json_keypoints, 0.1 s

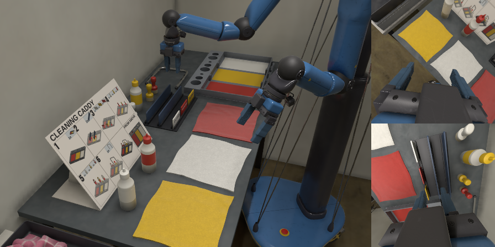R 593 -205 1039, -1 0 -100, 88 -47 -1, 38. L 417 360 1083, 50 7 -86, 14 -99 0, 94. Base. Camera 736 1217 1708, -12 -82 -56, -99 14 0
{"right": {"points": [594.1, -204.7, 1158.7, 567.5, -191.3, 1039.0, 618.4, -218.3, 1038.5]}, "left": {"points": [357.3, 351.3, 1186.7, 425.2, 303.6, 1083.0, 408.8, 416.4, 1083.0]}, "base": [0.0, 0.0, 0.000]}

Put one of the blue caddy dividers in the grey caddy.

{"right": {"points": [600.3, -196.3, 1157.9, 574.4, -183.5, 1037.9, 625.8, -209.5, 1037.9]}, "left": {"points": [356.9, 351.0, 1186.8, 424.9, 303.3, 1083.1, 408.5, 416.1, 1083.1]}, "base": [0.0, -0.2, 0.000]}
